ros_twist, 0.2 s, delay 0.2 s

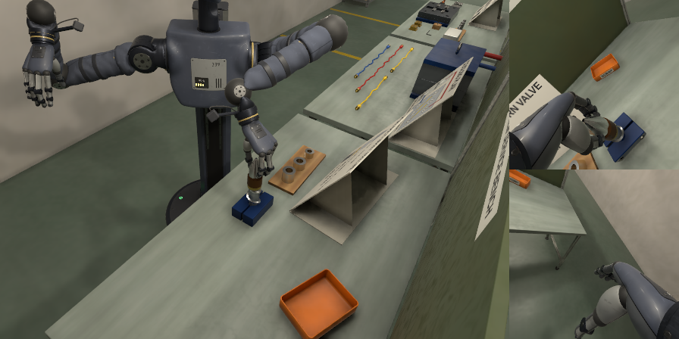R 319 -446 287, 0 0 -100, 100 0 0, 96, tips 15 -12 123, 21 106 124, 4 106 125, -13 107 122, -28 104 102. L 532 152 176, 0 0 -100, -77 -63 0, 28, tips 14 -24 124, 24 -67 125, 5 -67 125, -10 -43 56, -22 -41 51. Base. Camera 1279 80 838, -75 7 -66, 5 100 5

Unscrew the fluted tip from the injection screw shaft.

right_twist: {linear: {x: 0.000, y: 0.000, z: 0.000}, angular: {x: 0.00, y: 0.00, z: 0.00}}
right_gripper: {position: 0.096}
right_thumb: {thumb_x: 0.000, thumb_y: 0.000, thumb_z: 0.000}
right_index: {index_x: 0.000, index_y: 0.000, index_z: 0.000}
right_middle: {middle_x: 0.000, middle_y: 0.000, middle_z: 0.000}
right_ring: {ring_x: 0.000, ring_y: 0.000, ring_z: 0.000}
right_little: {little_x: 0.000, little_y: 0.000, little_z: 0.000}
left_twist: {linear: {x: -0.003, y: -0.002, z: 0.000}, angular: {x: -0.03, y: -0.02, z: 0.81}}
left_gripper: {position: 0.027}
left_thumb: {thumb_x: -0.015, thumb_y: 0.093, thumb_z: 0.020}
left_index: {index_x: 0.007, index_y: -0.055, index_z: 0.012}
left_middle: {middle_x: 0.000, middle_y: -0.037, middle_z: 0.013}
left_ring: {ring_x: 0.000, ring_y: 0.000, ring_z: 0.000}
left_little: {little_x: 0.000, little_y: 0.000, little_z: 0.000}
cmd_vel: {linear: {x: 0.000, y: 0.000}, angular: {z: 0.00}}
